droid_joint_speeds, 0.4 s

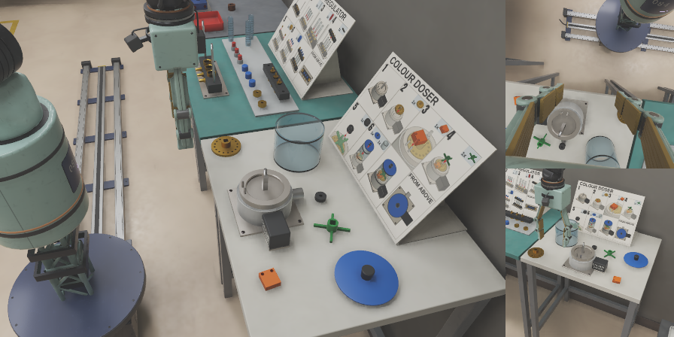R joints 27 14 134 -3 32 -25, 455 -227 237, -2 -2 -100, 0 100 -2, 109. Torso joints 165. Base. Camera 426 -978 786, 18 71 -68, 97 -24 1

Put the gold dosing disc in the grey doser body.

[-0.22, 0.20, -0.08, 0.01, -0.12, 0.22, 0.43, 0.000, 0.000, 0.000, 0.000]
